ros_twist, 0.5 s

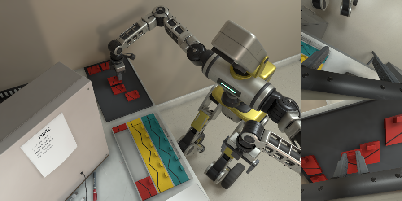R 287 -551 53, 1 0 -100, 33 94 0, 21. L 309 209 197, 0 0 -100, 0 100 0, 110. Base. Camera 872 309 1176, -42 -44 -80, -72 69 1

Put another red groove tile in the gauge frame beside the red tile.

right_twist: {linear: {x: 0.099, y: 0.191, z: 0.019}, angular: {x: -0.02, y: -0.04, z: 0.00}}
right_gripper: {position: 0.000}
left_twist: {linear: {x: 0.000, y: 0.000, z: 0.000}, angular: {x: 0.00, y: 0.00, z: 0.00}}
left_gripper: {position: 0.110}
cmd_vel: {linear: {x: 0.000, y: 0.000}, angular: {z: 0.000}}
